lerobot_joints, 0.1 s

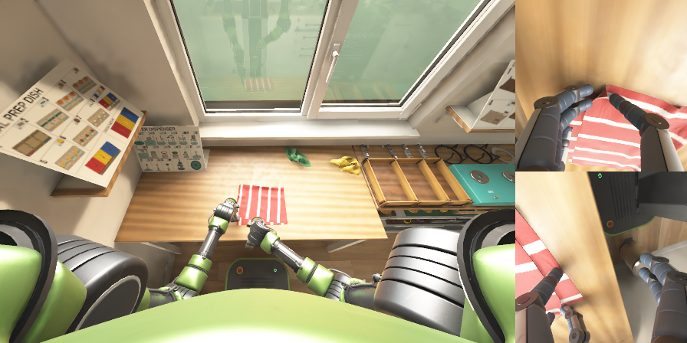R joints -51 -14 93 -26 -58 -103, 297 33 806, -12 23 -97, -97 18 16, 111, tips 0 -65 145, 12 63 147, -12 63 147. L joints -16 -14 91 -11 -38 -150, 411 120 799, 0 -14 -99, 100 8 -1, 23, tips 0 20 145, 12 -20 147, -12 -19 146. Torso joints 767. Base. Head 0 58. Camera 100 0 1758, 53 0 -85, 0 -100 0
{"right_j1.pos": -51.0, "right_j2.pos": -13.7, "right_j3.pos": 92.7, "right_j4.pos": -26.5, "right_j5.pos": -57.7, "right_j6.pos": -103.2, "right_grip.pos": 88, "right_thumb_x.pos": 0.0, "right_thumb_y.pos": -65.0, "right_thumb_z.pos": 145.1, "right_index_x.pos": 11.5, "right_index_y.pos": 62.9, "right_index_z.pos": 146.5, "right_middle_x.pos": -11.5, "right_middle_y.pos": 62.6, "right_middle_z.pos": 146.9, "left_j1.pos": -16.0, "left_j2.pos": -14.1, "left_j3.pos": 90.9, "left_j4.pos": -11.0, "left_j5.pos": -37.8, "left_j6.pos": -150.4, "left_grip.pos": 18, "left_thumb_x.pos": 0.0, "left_thumb_y.pos": 20.2, "left_thumb_z.pos": 145.3, "left_index_x.pos": 11.5, "left_index_y.pos": -19.5, "left_index_z.pos": 146.5, "left_middle_x.pos": -11.5, "left_middle_y.pos": -19.5, "left_middle_z.pos": 146.4, "t1.pos": 766.7, "forward.pos": 0.0, "left.pos": 0.0, "turn_left.pos": 0.0, "pan.pos": -0.1, "tilt.pos": 58.0}

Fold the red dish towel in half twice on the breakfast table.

{"right_j1.pos": -50.6, "right_j2.pos": -13.5, "right_j3.pos": 92.3, "right_j4.pos": -25.6, "right_j5.pos": -57.5, "right_j6.pos": -103.9, "right_grip.pos": 88, "right_thumb_x.pos": 0.0, "right_thumb_y.pos": -64.6, "right_thumb_z.pos": 144.8, "right_index_x.pos": 11.5, "right_index_y.pos": 63.5, "right_index_z.pos": 147.1, "right_middle_x.pos": -11.5, "right_middle_y.pos": 62.5, "right_middle_z.pos": 146.8, "left_j1.pos": -15.6, "left_j2.pos": -13.4, "left_j3.pos": 90.4, "left_j4.pos": -10.6, "left_j5.pos": -37.8, "left_j6.pos": -151.0, "left_grip.pos": 12, "left_thumb_x.pos": 0.0, "left_thumb_y.pos": 16.2, "left_thumb_z.pos": 145.2, "left_index_x.pos": 11.5, "left_index_y.pos": -14.5, "left_index_z.pos": 146.5, "left_middle_x.pos": -11.5, "left_middle_y.pos": -14.5, "left_middle_z.pos": 146.4, "t1.pos": 766.4, "forward.pos": 0.1, "left.pos": -0.1, "turn_left.pos": 0.0, "pan.pos": -0.1, "tilt.pos": 58.0}
